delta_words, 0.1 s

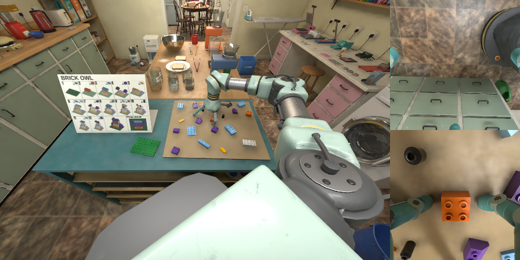R 94 552 552, 0 100 0, -68 0 -73, 103, tips 0 -39 146, 34 20 146, -86 50 137. L -540 341 -19, 0 100 0, 85 0 53, 142, tips 0 82 147, 71 -41 147, -71 -41 147. Base. Head -32 50. Camera 1435, 0 77 64, 100 0 0

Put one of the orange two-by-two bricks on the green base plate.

R up 4 tipaway 0 close 1t500500500i500500500m500500500 L away 1 B500500500 E500500
